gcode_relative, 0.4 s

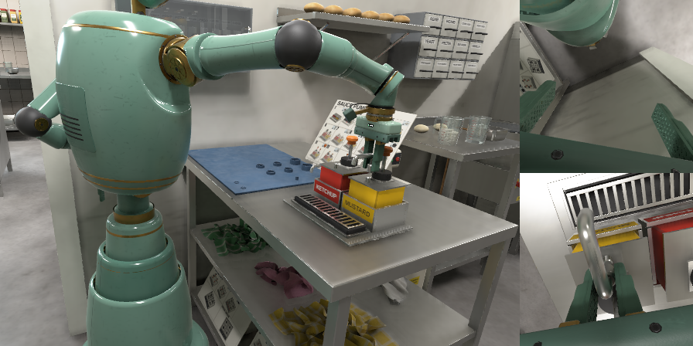R 334 -622 1016, 0 0 -100, 34 94 0, 19. L 70 262 711, 1 2 -100, -53 85 1, 110. Base. Camera -522 -974 1271, 72 62 -32, 66 -75 5

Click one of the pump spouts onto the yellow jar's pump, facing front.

T1 G91 G1 X0.0 Y0.6 Z-4.5 A0.1 B0.1 C0.0 S0.0
